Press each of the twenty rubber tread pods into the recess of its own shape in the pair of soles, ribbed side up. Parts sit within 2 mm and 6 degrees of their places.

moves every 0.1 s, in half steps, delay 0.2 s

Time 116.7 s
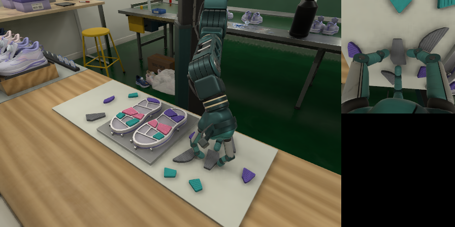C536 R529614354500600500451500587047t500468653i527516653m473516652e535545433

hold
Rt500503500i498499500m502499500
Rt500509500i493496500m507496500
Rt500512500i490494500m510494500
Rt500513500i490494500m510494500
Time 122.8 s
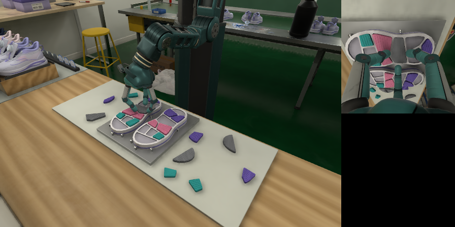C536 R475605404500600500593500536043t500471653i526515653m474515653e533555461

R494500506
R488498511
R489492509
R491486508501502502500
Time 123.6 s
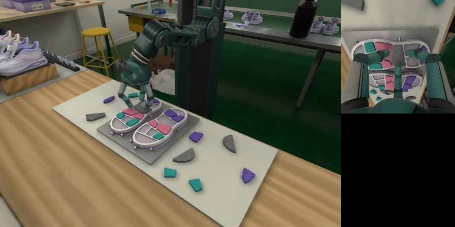C536 R470603408496600503594503535047t500468653i528516653m473516653e533555461

R499514502
hold
R500506500
hold
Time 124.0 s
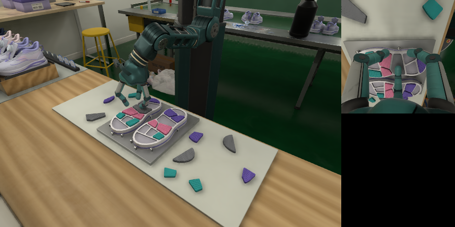C536 R467604411491599507593506535046t500468653i528516653m473515652e533555462

R498504501
R498492501
R501482496500498500500m498501502
R515484477499490498500m499500501
R534494456498482493500
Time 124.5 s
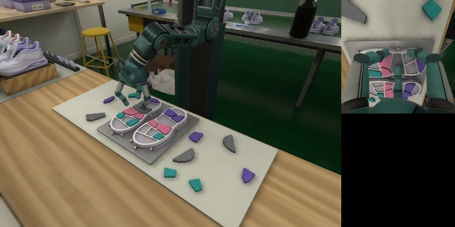C536 R467603411491599507593506535047t500468653i528516653m472516652e533555462

R553500430497472491500m501500499
R567500412495466490500
R574500401493462489500
R577500398494462492500
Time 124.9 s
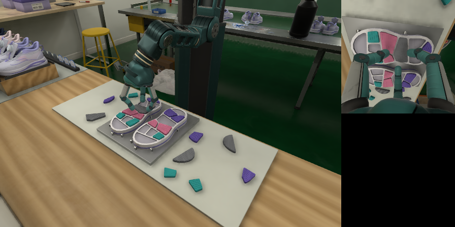C536 R475602400495600504587502549047t500468653i528516653m472516653e533554459

R579500399495462494500
R580498397497462497500
R580498397499464498500
R579502399501466498500
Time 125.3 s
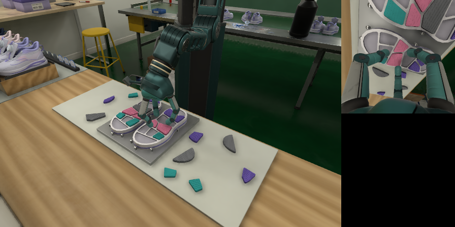C536 R491602379499600500571500571047t500468653i528516653m473516652e533553452

R573510405498470499500
R562520421498476499500
R537534453498486499500
R514542481
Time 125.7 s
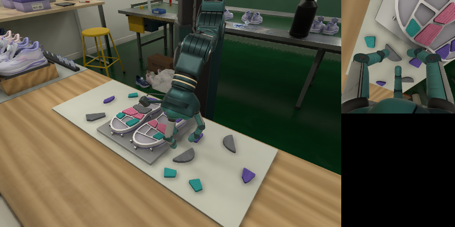C536 R507604358499600501552500585047t500468653i528516653m473516652e534548438

R501532498
R498512501498500499500
hold
hold
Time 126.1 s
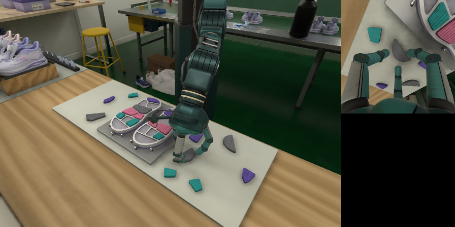C536 R511610354500600500548500588047t500468653i528516653m473516652e535545433

R502512501
R502524501
R502526501
R500518500
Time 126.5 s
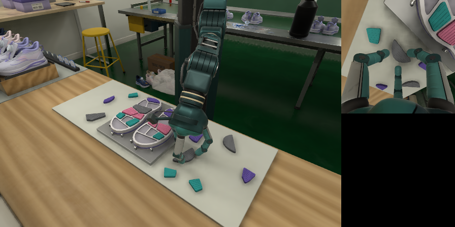C536 R511612354500600500548500588047t500468653i528516653m473516652e535545433

hold
hold
Rt500503500i497499500m502499500
Rt500509500i493496500m507496500
Rt500512500i489494500m510494500
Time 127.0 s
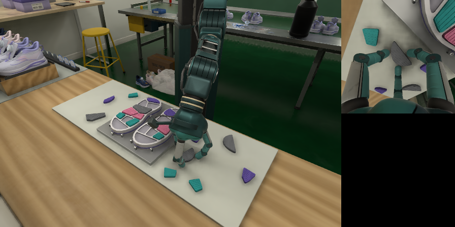C536 R511615354500600500548500588047t500468653i528516653m473516652e535545433

Rt500512500i489494500m510494500
R500504500t500502499i497498499m502499499
Rt500504497i493496496m506497496
Rt500505496i492496495m507496495
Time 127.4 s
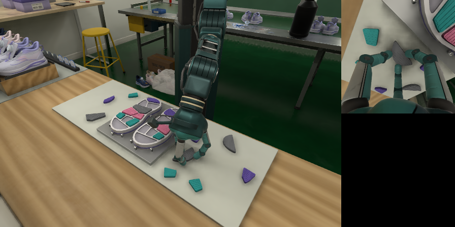C536 R511614354500600500548500588035t500476654i524514654m477513654e535545433

hold
Rm506497498
hold
hold
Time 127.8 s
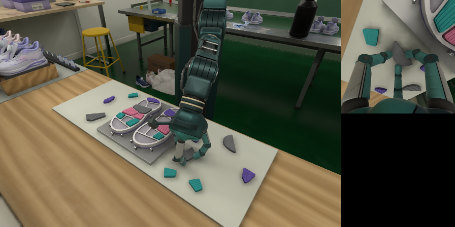C536 R511615354500600500548500588035t500476652i524514652m478513652e535545433

R500474500
R495446503500504500500
R466434517500524500500
R433446536500548500500
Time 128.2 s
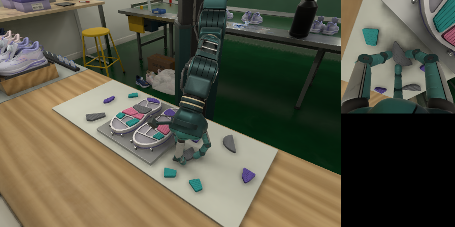C536 R511613354500600500548500588035t500476652i524514652m478513652e535545433

R408468547500566500500
R396490552501576498500
R392500553502580501500
R394502553502580501500
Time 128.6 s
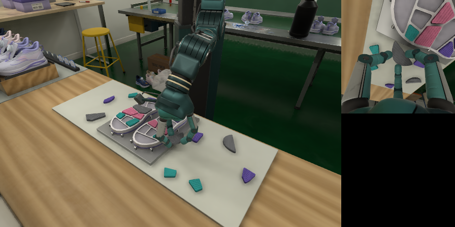C536 R499602361500600499572500570035t500476652i524514652m478513652e532546436

R394502553502580501500m506498498
R393502555502578501500m507498498
R396498552501574502500m507498498
R406498548501570502500m507498498
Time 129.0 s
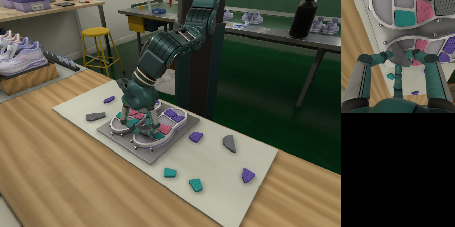C536 R477603372501600500598499519035t500476652i524514652m478513652e524543434

R428504538501554502500m507498498
R450508527502536501500t500504498m507498497
R475506513500518500500m507498497
Rm507498498
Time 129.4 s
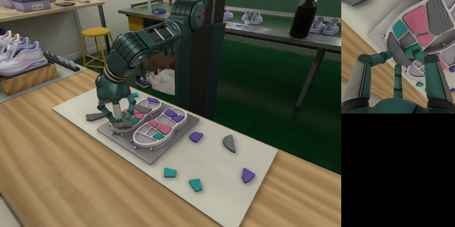C536 R457603382500600500596500471035t500476652i524514652m478513652e512536430

Rt500504499m506499498
Rm506499498
R500500500m507498498
Rm507498498
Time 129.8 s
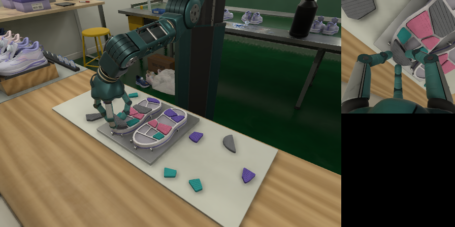C536 R454604383500600500593500463035t500476652i524514652m478513652e510534429

R500502500t500503499i494497498m505499498
R501504502m504500498
R501506502t500502500i495497499m504500499
R501510502i496498499m503500500
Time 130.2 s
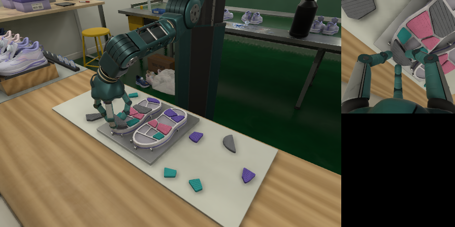C536 R454604383500600500593500464035t500476652i524514652m478513652e510534429

R500510500m503500500
Rt500501499m503500499
Rm503500499
Rm503500499
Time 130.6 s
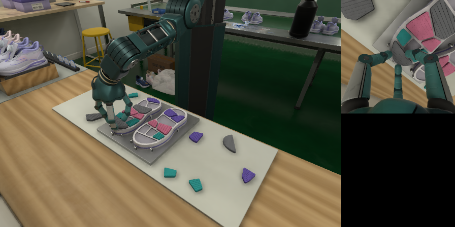C536 R454606384500600500593500464036t500475653i524514653m477513652e510534429

Rm502500499
Rm502500500
Rm502500500
R502502501500502500500t500501500i498499500m501500500
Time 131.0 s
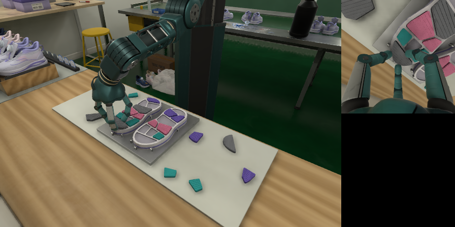C536 R454606384500600500593500464036t500475652i524514653m477513652e510534429

Rt500499500i500500501
R500500500i501500500m499500500
Rt500498500i501501499m498501500
Rt500497500i502501499m497501500
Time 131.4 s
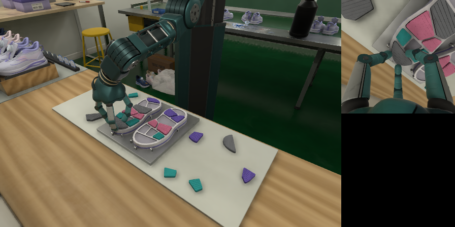C536 R454606384500600500593500463037t500475652i525514653m477513653e510534429

Rt500496500i503502500m497502500
Rt500496500i502501500
hold
R500494500
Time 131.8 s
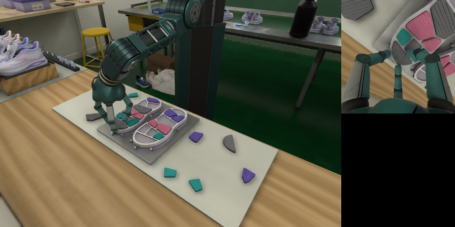C536 R454606384500600500593500463043t500471652i527515653m474515653e510534429

R502482501
R518478497498500493500
R547484489493500483500
R554498489493500481500
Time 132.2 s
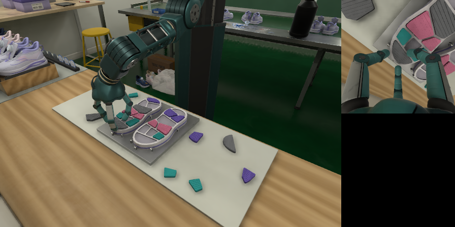C536 R454605384500600500593500463046t500469652i527516653m473516653e510534429

R533512495
R509516499499500496500
hold
hold
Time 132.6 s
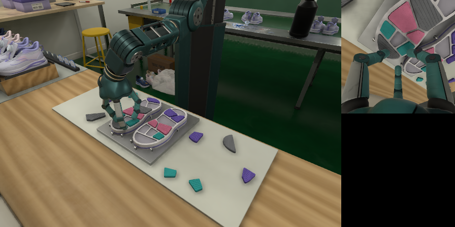C536 R463604382510599496592489463046t500469652i527516653m473516653e512536431

hold
R500490500
R498480501500498500500t500497501m499500500
R477484514501486504500t500498501
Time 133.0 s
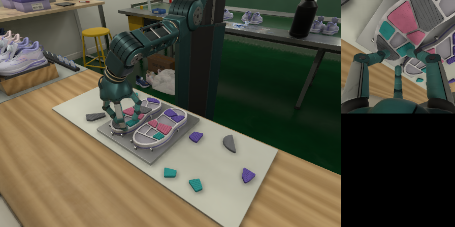C536 R463604382510599496592489463045t500470652i527516653m473516653e512536430

R453496530503472511500t500499500
R425502546502458515500
R407502557502446515500
R398504565501442509500
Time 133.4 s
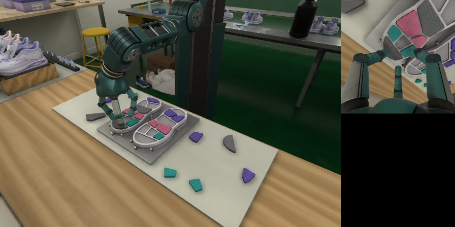C536 R458602385507600498596492472047t500468653i527516653m473516653e512538433

R399504563501442504500
R407510559499444504500
R418520550499452504500
R448534532499468502500
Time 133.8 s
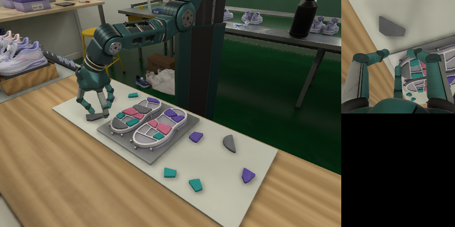C536 R438603397501600500599499512047t500468652i527516653m472516653e505539442

R477542514
R497532503500496500500
R500512500
hold
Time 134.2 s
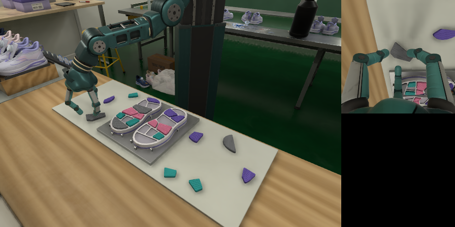C536 R426609405500600500594500535047t500468652i527516653m472516653e497535445

hold
R500510500
R500522500500498500500
R500522500
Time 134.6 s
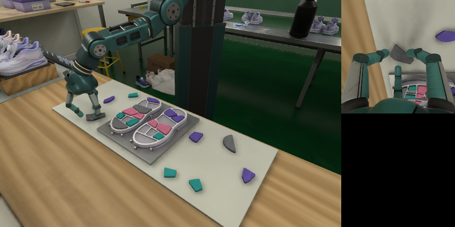C536 R426611405500600500594500535047t500468652i527516653m472516653e496535445

R500516500
hold
hold
R502502501
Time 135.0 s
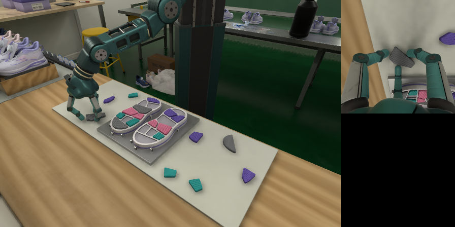C536 R426615405500600500593500536047t500468652i527516653m472516653e495533444

Rt500506500i495497500m505497500
Rt500511500i490494500m510494500
Rt500512500i489494500m511494500
Rt500504500i497498500m503498500
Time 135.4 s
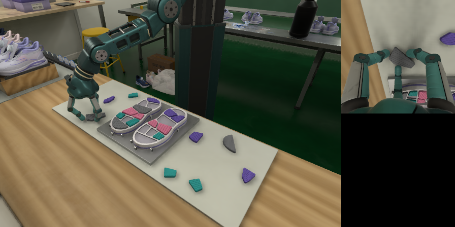C536 R426615405500600500593500536042t500471652i525515653m475515653e495533444

Rt500503498i495497497m505497497
Rt500505496i492496495m508496495
hold
Rt500505498i493496497m507496497
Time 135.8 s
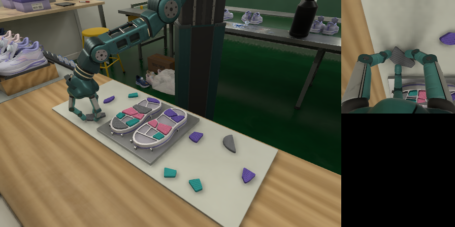C536 R426615405500600500593500536037t500474653i523513653m477513653e495533444

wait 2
R500476500
R504450499500502500500
R534438492499518502500
R572444484500534500500
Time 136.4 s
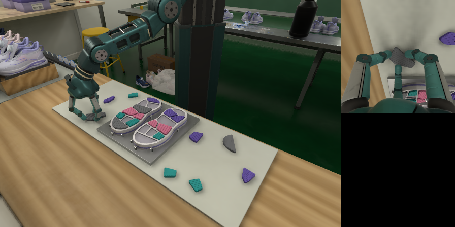C536 R426613405500600500593500536036t500474652i523513652m477513652e495534444

R603466477500548500500
R618486471500556500500
R625500469502560499500
R625500469501560498500
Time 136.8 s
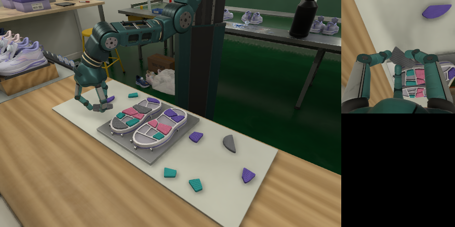C536 R439602402500600499599501516036t500474652i523513652m477513652e508543446

R626500470501558498500
R629500468501556498500
R626500470502554499500
R617502473502550499500
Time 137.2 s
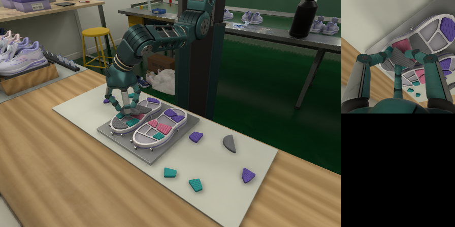C536 R465602396499600499597500474036t500474652i523513652m477513652e522548445

R592508478501538498500
R565512484501526498500
R534510492
R511502497501504498500
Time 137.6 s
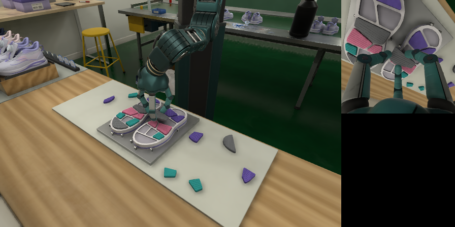C536 R488603391499600499583501444036t500474652i523513652m477513652e530548441

hold
hold
R499502502
R501504504500498500500t500503499i495497498m505497498
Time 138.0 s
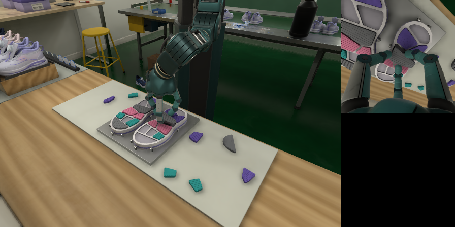C536 R492604390500600500579500439036t500474652i523513652m477513652e531548440

R503506505i496498498
R501504502t500502499i496498499m504498499
Ri496498499m504498499
Ri496498499
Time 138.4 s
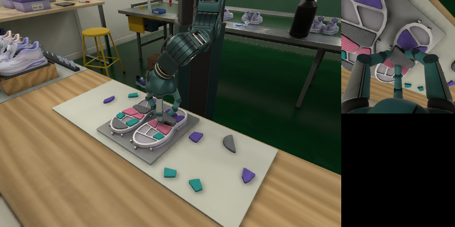C536 R493604390500600500580500440036t500474652i523513652m477513652e531548441

Ri496498499m504498499
Ri497499499m504498499
Rt500502500i497499499m503499499
Ri497499499m503499499
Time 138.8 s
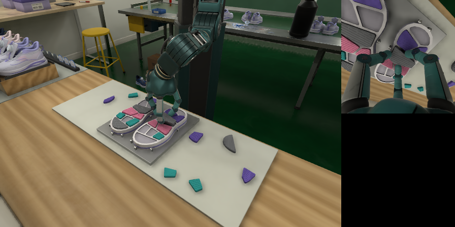C536 R493605390500600500580500440037t500474652i523513652m476514653e531548441

R500500500500502500500t500501500
Ri499500500m501500500
Rt500500499i501500500m499500500
Rt500499500i501501500m499501500
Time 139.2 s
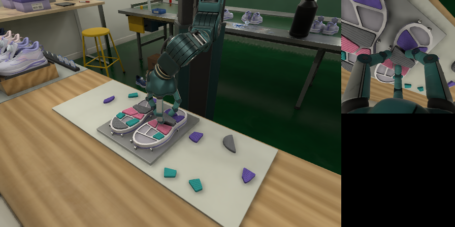C536 R493605390500600500579500439037t500474653i523514653m476514653e531548441

Rt500498500i502501500m498501500
Rt500496500i503502500m497502500
Rt500496500
hold
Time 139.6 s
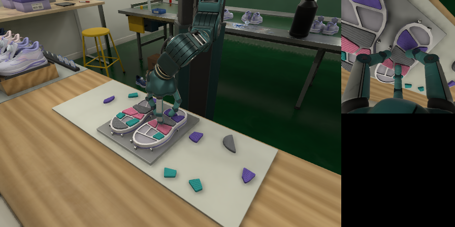C536 R493605390500600500579500439040t500473652i525514653m475514653e531548441

hold
Rt500499500
R502500499
R508500494
R514498490
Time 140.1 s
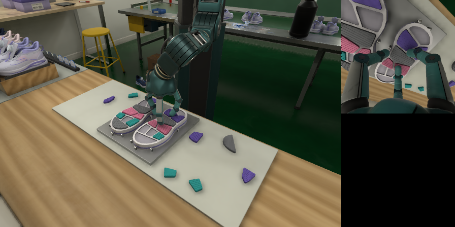C536 R493605390500600500579500439047t500468652i527516653m472516653e531548441

R511492493
R508488494499500498500
R524488482493500489500
R540494471486500483500
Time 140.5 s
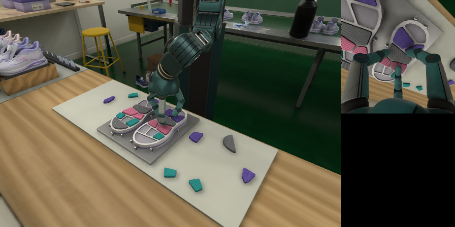C536 R495604389500600500579500439047t500468652i527516653m472516653e532548440

R534506477490500486500
R516518490
R502514499
R500506500
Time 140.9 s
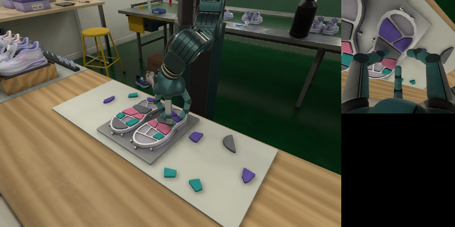C536 R501604384508599493579489439047t500468652i527516653m472516653e532548440

hold
Rt500499501
R501504498
R501492498
R502482499500496500500i499499500m502499500
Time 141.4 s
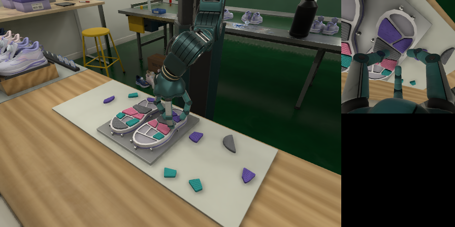C536 R501604384508599494579490439046t500469652i527516653m472516653e532548439

R512484493503480505500t500501500m501499499
R528496490505458512500
R548502481506430514500
R561504477505410512500
